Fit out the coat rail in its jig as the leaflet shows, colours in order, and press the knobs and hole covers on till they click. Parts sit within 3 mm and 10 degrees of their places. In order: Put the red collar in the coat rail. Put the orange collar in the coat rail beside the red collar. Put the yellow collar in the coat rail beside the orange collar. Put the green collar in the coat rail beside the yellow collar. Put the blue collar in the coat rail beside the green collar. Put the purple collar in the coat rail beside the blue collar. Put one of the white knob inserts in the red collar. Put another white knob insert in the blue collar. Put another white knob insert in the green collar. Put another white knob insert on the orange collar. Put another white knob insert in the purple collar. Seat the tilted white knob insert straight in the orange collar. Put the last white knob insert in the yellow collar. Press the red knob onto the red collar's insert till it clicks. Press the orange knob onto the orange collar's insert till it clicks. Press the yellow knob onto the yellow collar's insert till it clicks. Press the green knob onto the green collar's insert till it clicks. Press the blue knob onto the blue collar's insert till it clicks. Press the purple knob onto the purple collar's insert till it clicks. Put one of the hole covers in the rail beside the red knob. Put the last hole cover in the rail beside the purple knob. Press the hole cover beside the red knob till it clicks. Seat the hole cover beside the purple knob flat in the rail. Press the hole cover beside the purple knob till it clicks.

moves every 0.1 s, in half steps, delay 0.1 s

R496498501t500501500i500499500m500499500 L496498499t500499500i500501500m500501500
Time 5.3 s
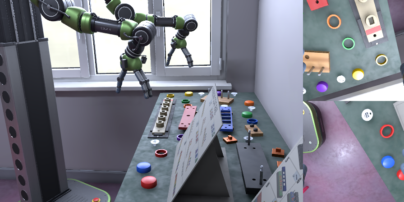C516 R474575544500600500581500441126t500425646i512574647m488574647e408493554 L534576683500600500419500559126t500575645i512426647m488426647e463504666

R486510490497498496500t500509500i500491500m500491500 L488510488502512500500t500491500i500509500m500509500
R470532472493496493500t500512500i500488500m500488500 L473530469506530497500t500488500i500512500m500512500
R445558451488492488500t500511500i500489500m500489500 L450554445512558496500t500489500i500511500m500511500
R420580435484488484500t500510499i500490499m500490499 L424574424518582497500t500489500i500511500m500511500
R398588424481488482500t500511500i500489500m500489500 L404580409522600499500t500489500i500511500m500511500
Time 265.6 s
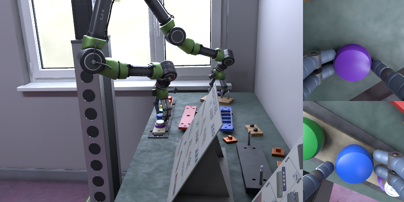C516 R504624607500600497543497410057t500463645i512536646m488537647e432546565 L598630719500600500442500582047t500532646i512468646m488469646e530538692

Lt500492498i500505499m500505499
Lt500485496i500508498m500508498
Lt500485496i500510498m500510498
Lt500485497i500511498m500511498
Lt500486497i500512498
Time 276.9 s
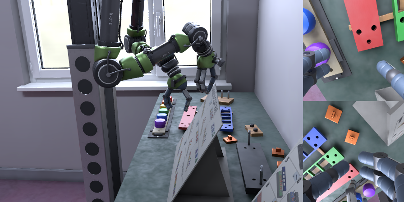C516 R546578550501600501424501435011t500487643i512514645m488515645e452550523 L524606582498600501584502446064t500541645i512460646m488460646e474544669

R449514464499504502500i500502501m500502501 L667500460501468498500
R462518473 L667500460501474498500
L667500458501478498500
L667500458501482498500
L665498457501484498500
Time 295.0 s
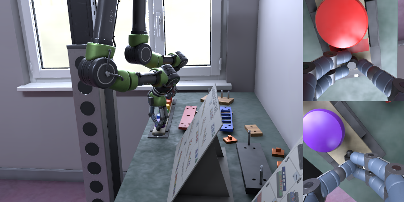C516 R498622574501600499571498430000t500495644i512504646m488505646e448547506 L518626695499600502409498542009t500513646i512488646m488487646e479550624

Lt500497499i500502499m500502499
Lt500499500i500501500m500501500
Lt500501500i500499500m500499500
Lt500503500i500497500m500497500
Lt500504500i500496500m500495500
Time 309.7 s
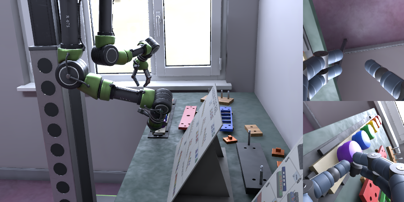C516 R498618574512536593550417525007t500487644i512507645m488515647e421551530 L480606698500600500409500541030t500524645i512477647m488477646e439550625

R494502500542572546500
R493502502542568544500t500505499m500489496
R493502502541564541500
R493502502542562539500
R493502502540558539500
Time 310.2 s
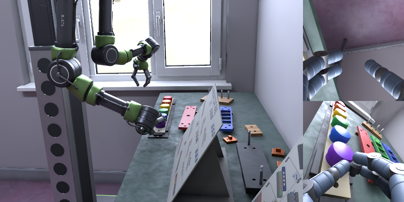C516 R498618574547519586573437474007t500487645i512507645m488515647e414550532 L480606698500600500409500541030t500524645i512477647m488477646e439550625

R493502502538556536500
R495502503536550531500
R495504503533544528500
R497516501523530518500
R498528499
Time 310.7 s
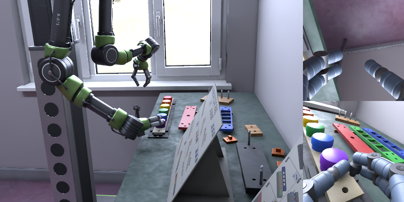C516 R498618574571513569569465436007t500487645i512507645m488515647e407548533 L480606698500600500409500541030t500524645i512477647m488477646e439550625

R498532499
R498530499
R498520499
hold
hold
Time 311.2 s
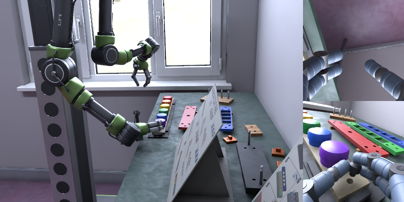C516 R498624574574512566566470432007t500487645i512507645m488515647e409549532 L480606698500600500409500541030t500524645i512477647m488477646e439550625

hold
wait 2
R498504499
R497508501
R497510501
R498510499
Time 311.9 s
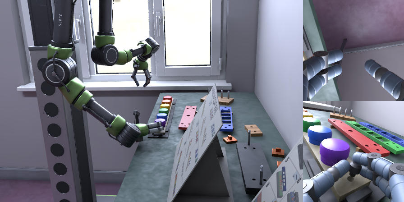C516 R497625574574512566566470432007t500487645i512507645m488515647e410549532 L480606698500600500409500541030t500524645i512477647m488477646e439550625

R500508500
R500508500
R500506500
hold
R499504497
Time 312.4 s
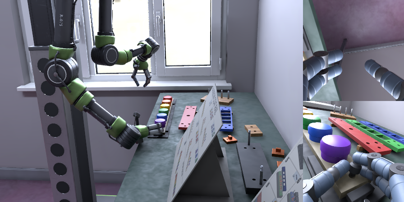C516 R497626574574512566566470432007t500487645i512507645m488515647e412549532 L480606698500600500409500541030t500524645i512477647m488477646e439550625

R498506499
hold
R500502500
hold
hold
R500500500500502500500t500503499m500494498
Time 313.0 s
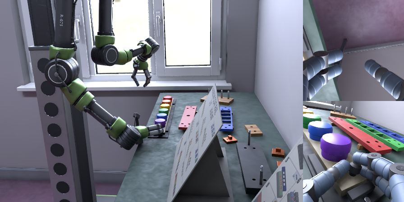C516 R497627574574512566566470432007t500487645i512507645m488515647e412549532 L480606698500600500409500541030t500524645i512477647m488477646e439550625

Rt500501500m500500501
Rt500498500i500502500m500502500
Rt500497500i500503500m500503500
Rt500496500i500505500m500504499
Rt500492500i500510501m500507499
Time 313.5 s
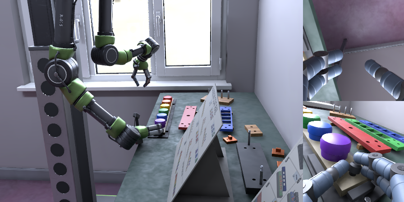C516 R497627574574512566566470431011t500485645i512509645m488517647e412549532 L480606698500600500409500541030t500524645i512477647m488477646e439550625

Rt500491500i500510501m500505499
Rt500490501i500508502m500503500
Rt500491501i500505501
Ri500503501m500499500
Rt500493501m500499500
hold
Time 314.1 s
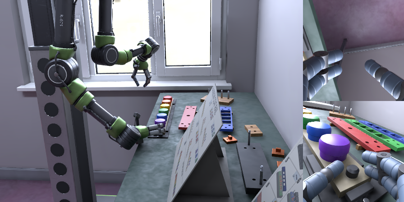C516 R498627574574512566566470431027t500477645i512521646m488522647e412549532 L480606698500600500409500541030t500524645i512477647m488477646e439550625

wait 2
R492500497t500495502
R482496490
R473488480
R467478474
R467456472t500499500
R470434475t500504499
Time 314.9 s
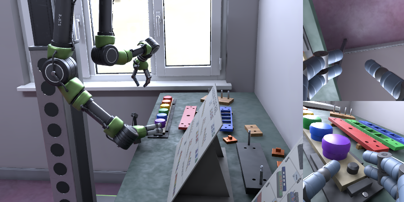C516 R495625572574512566566470431032t500472647i512521646m488522647e409548534 L480606698500600500409500541030t500524645i512477647m488477646e439550625

R479430482t500505499
R487450489
hold
hold
hold
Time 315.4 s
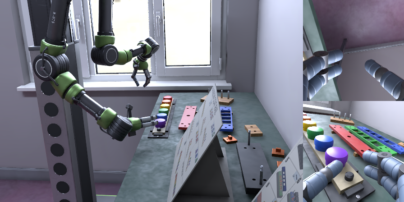C516 R491615569574513566566470431027t500477646i512521646m488522647e400545541 L480606698500600500409500541030t500524645i512477647m488477646e439550625

hold
R500468500497498503500
R500438500492496512500
R497420497471496535500
R494424492451498557500
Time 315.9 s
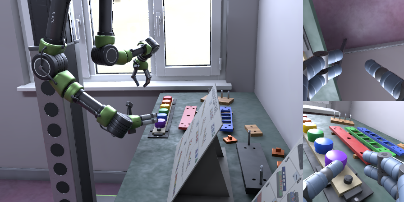C516 R491611568574515566567470432027t500477646i512521646m488522647e398544541 L480606698500600500409500541030t500524645i512477647m488477646e439550625

R498442470432512570500
R505458449421528571500
R521464444423546565500
R533466458433558562500
R540496505450552566500
